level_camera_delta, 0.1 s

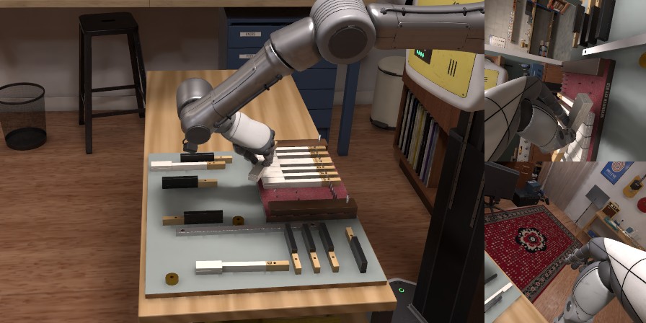R -98 309 1445, 0 100 0, -93 0 -37, 104, tips 9 -10 133, 25 112 135, 7 113 135, -11 113 131. L 62 717 1222, 20 81 55, -94 1 34, 0, tips 17 -39 134, 18 -62 135, 7 -48 68, -12 -47 60. Camera 810, 2 51 86, 100 -3 0

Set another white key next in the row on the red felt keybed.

R500499500500500500500 L520499494499536499499t501488496i502512496m500501500r500501500
